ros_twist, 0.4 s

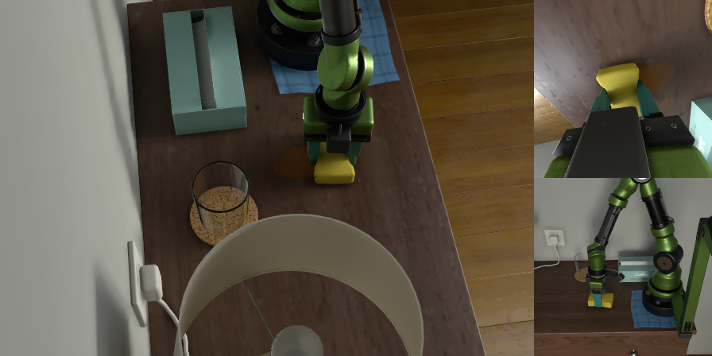R 253 -3 17, 0 0 -100, -15 -99 0, 47. Camera 845 -190 1060, -47 7 -88, 14 99 1

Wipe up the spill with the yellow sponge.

twist: {linear: {x: -0.010, y: -0.125, z: 0.001}, angular: {x: 0.00, y: 0.00, z: -0.05}}
gripper: {position: 0.046}
